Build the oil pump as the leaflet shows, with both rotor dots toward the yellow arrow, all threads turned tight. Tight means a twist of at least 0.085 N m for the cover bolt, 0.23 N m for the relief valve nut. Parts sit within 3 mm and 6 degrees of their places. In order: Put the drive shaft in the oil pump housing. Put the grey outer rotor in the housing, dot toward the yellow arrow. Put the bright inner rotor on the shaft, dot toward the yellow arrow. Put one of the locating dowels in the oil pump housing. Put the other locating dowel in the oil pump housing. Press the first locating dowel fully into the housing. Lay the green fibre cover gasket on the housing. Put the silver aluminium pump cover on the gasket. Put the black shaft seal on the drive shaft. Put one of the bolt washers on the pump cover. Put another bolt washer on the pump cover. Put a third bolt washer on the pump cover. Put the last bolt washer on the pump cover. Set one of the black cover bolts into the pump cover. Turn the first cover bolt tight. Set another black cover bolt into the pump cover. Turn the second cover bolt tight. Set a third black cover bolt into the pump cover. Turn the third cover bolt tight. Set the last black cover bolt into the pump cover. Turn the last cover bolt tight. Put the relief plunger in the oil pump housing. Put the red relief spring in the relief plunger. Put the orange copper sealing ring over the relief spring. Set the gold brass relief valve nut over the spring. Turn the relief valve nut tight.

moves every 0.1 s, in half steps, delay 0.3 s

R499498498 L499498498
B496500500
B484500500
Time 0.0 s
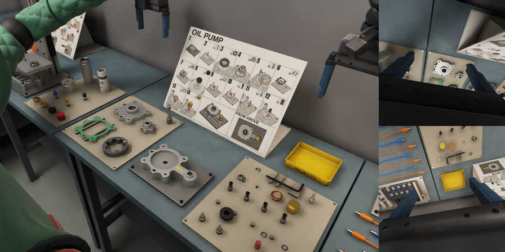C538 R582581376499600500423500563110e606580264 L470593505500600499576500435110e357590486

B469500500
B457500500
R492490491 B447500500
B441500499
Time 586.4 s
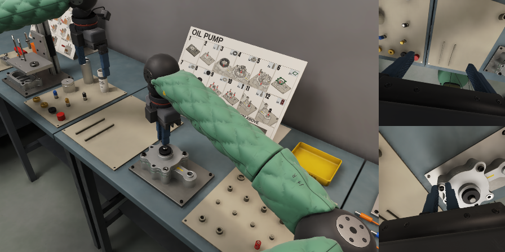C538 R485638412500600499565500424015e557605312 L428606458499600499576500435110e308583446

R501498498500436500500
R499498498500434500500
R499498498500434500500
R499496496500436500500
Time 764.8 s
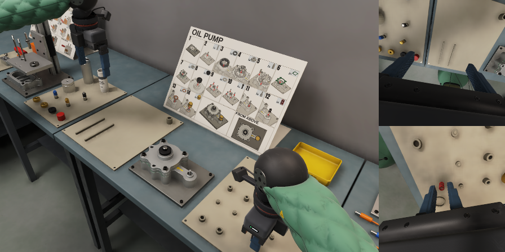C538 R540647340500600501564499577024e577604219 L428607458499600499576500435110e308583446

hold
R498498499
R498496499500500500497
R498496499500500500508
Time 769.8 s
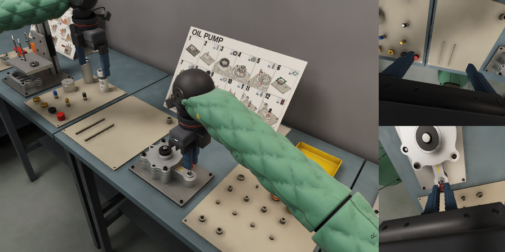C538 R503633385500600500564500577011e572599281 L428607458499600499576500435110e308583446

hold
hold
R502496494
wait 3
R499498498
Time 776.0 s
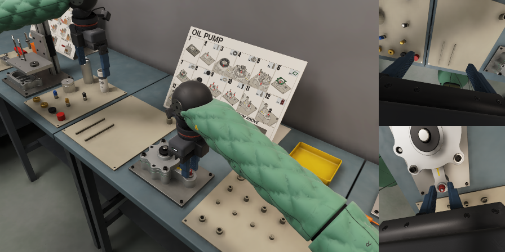C538 R503640385500600501564499577024e572603280 L428607458499600499576500435110e308583446

R501480496
R509464496500498500500
R523456494499498502503
R547472489
R571494483500500500505
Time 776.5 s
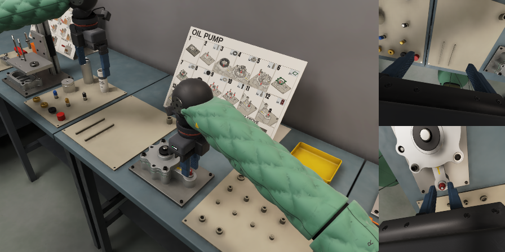C538 R504636385500600501563499577024e572601280 L428607458499600499576500435110e308583446

R584506483
R586506483500500500503
R582508484
R582506484
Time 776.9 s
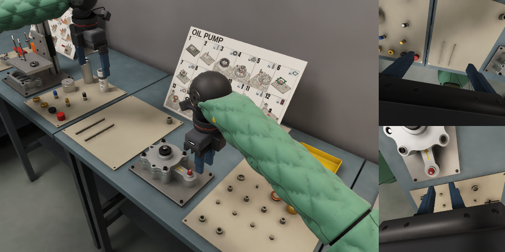C538 R517634383500600500563500578029e575600272 L428607458499600499576500435110e308583446

R582506484
R584504485501500498505
R584504485e505500468
R582506484e504500472
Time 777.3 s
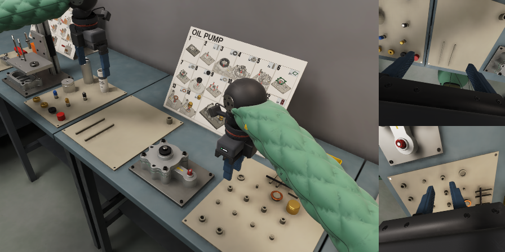C538 R534636380499600500563500578032e577602262 L428607458499600499576500435110e307583446

R582510482e503506470
R576520482e503512476
R556536485
R530550490500500500505
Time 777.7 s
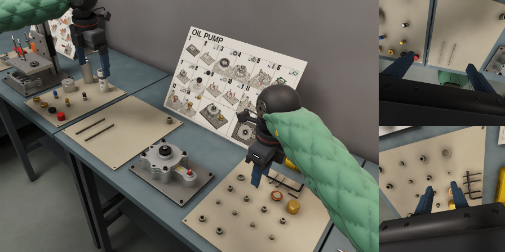C538 R551637377500600500563500578037e578602254 L428607458499600499576500435110e307583446

R514534496
R506526495
R503510497
R501502498500500500497
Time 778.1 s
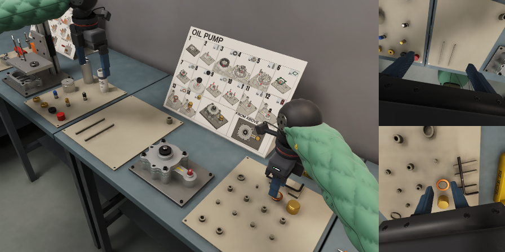C538 R559646375499600500563500578040e578605250 L429607458499600499576500435110e308584446

hold
hold
hold
hold
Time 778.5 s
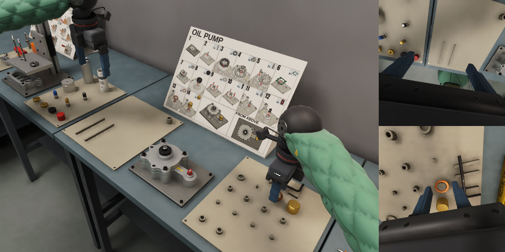C538 R559648375499600500563500578039e578606249 L428607458499600499576500435110e308584446

hold
R501498498501502498500
R503500497
R501502496
R501506496
R501506498
hold
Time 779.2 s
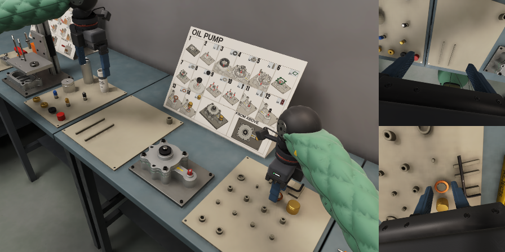C538 R560648375500600500563500577039e578606249 L428607458499600499576500435110e308584446

hold
R499498498502500501497
R499498498502500501496
R501498498500500500508
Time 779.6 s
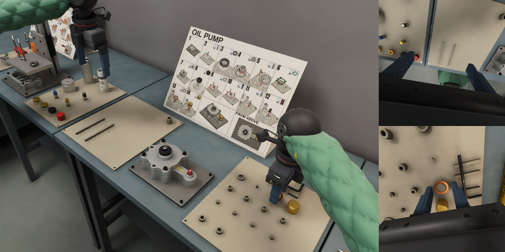C538 R560649375500600500563500577039e578606249 L428607458499600499576500435110e308584446

R501498498500500500497
hold
R499498498500500500497
hold
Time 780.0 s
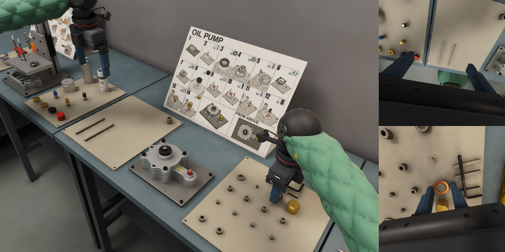C538 R560649375500600501563499577033e578606249 L428607458499600499576500435110e308584446

R498496499500500500497
hold
hold
R501498498
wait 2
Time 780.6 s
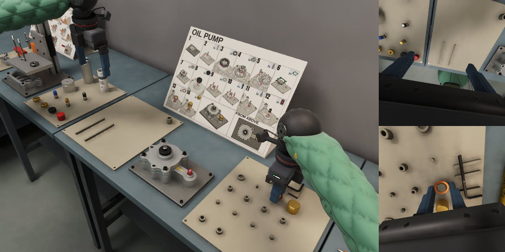C538 R560649375500600500563500577030e578606249 L428607458499600499576500435110e308584446

R499494498
R501492498
R501488498
R501488498
R499488498
R499490498
hold
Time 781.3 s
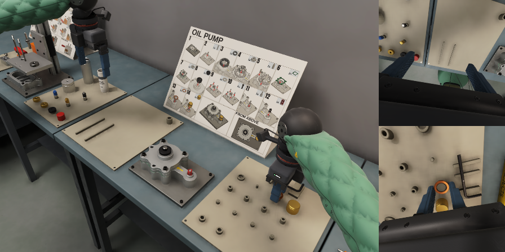C538 R560648375500600500563500577030e578606249 L428607458499600499576500435110e308584446

hold
hold
R501492498
R498486499
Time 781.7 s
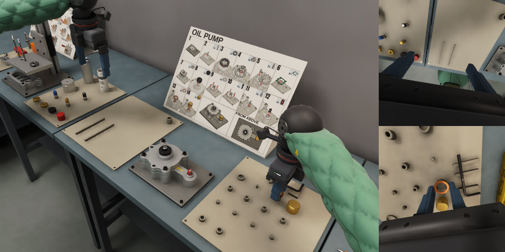C538 R560647375500600500563500577030e578606249 L428607458499600499576500435110e308584446

R496476499
R494468498
R490456499
R481452501
R463462506
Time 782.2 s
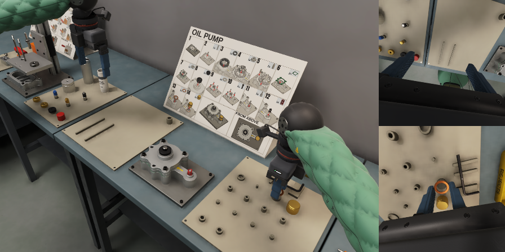C538 R559644375500600500563500577030e578604250 L428607458499600499576500435110e308584446

R445478509
R434488512
R432492512
R431494509
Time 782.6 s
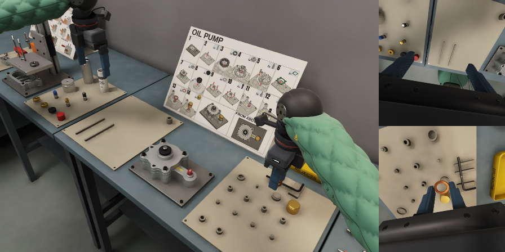C538 R554636376500600501564499577030e578602253 L428607458499600499576500435110e308584446

R431494509e495498538
R431494509
R435492510
R435492510
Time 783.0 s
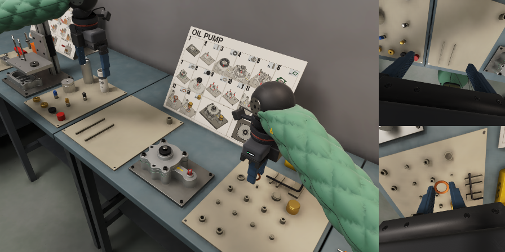C538 R540635378500600501563499577030e577601260 L428607458499600499576500435110e308584446

R433492508
R431494507
R433494510
R435494510
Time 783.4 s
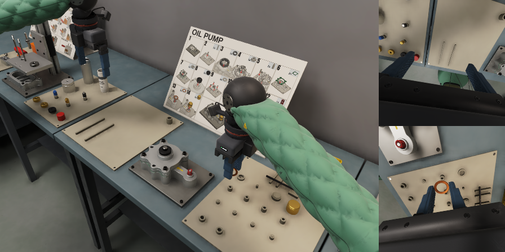C538 R526634381500600500564499577030e576601267 L428607458499600499576500435110e308584446

R433494510
R440502507
R450510506
R472522502
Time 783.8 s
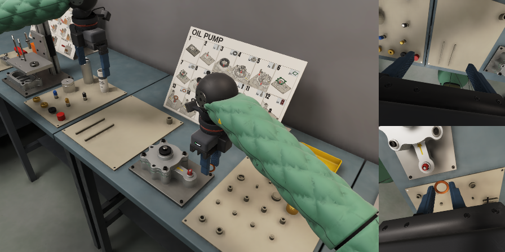C538 R512634383500600500563499577030e574600276 L428607458499600499576500435110e308584446

R490528499
R499524496
R499512496
R501504498
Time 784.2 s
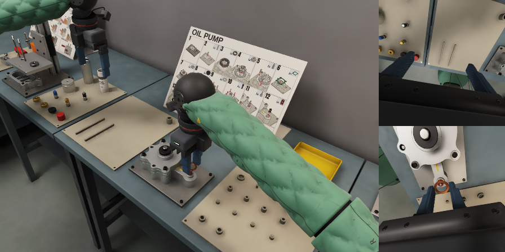C538 R504637385500600500564500577030e572603280 L428607458499600499576500435110e308584446

hold
R501498498
hold
hold
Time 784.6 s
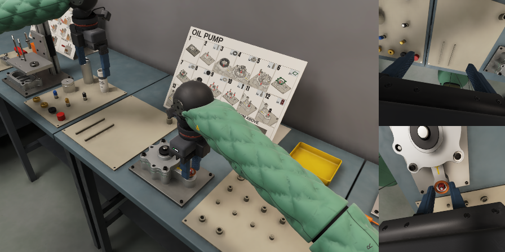C538 R504640385500600500563500577030e572604280 L428607458499600499576500435110e308584446

hold
R499498496
R499500496
R499502496
R501502498
R501502498
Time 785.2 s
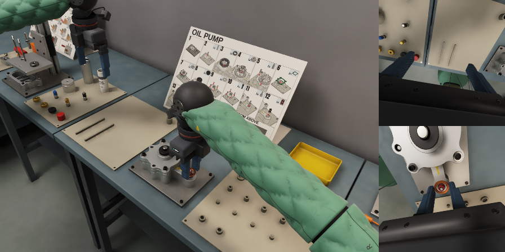C538 R504640385500600500563500577030e572604280 L428607458499600499576500435110e308584446

R501502498
R499502498
R499502498
hold
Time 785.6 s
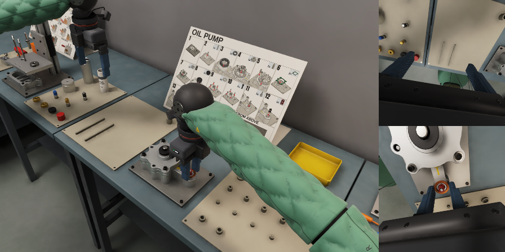C538 R504641385500600500563500577030e572605280 L428607458499600499576500435110e308584446

R501502498
R501502496
R501502496
R499502498
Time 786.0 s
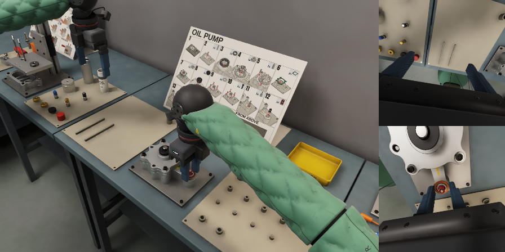C538 R504642385500600500563500577030e572605280 L428607458499600499576500435110e308584446

hold
R501500498
R501498498
hold
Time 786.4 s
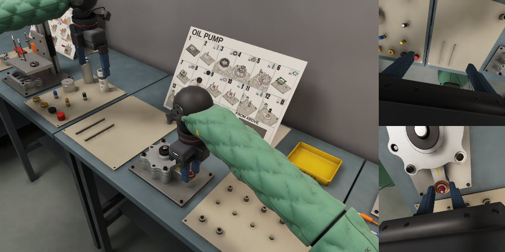C538 R504643385500600500563500577030e572605280 L428607458499600499576500435110e308584446

hold
hold
hold
hold
R501498496500500500510
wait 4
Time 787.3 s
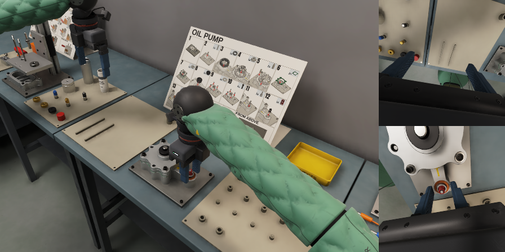C538 R504643384500600500563500577040e572605280 L428607458499600499576500435110e308584446

R499496498
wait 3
R501490498
R501478498
R501458496
R507444496
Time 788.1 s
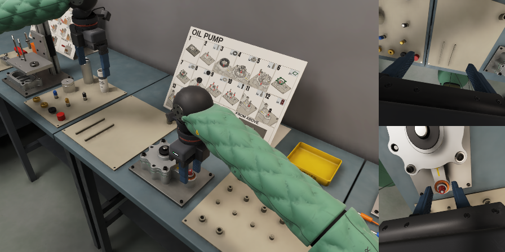C538 R504642384500600500563500577040e572605280 L428607458499600499576500435110e308584446

R532454489502500501500
R562478479
R581494471
R583498472
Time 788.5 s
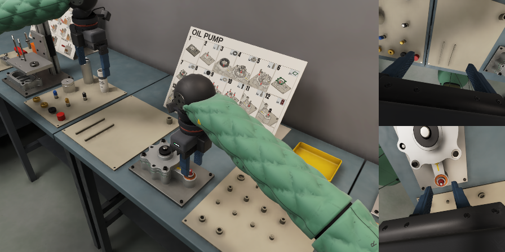C538 R506633384500600501563499577040e573601278 L428607458499600499576500435110e308584446

R583502472
R581504473
R581504471
R584506470e506504450
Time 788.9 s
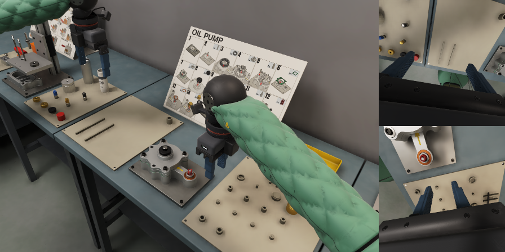C538 R523633379500600501563499577040e576602265 L428607458499600499576500435110e308584446

R581506471e505500454 Le512504503
R583504472
R584506470
R585498473
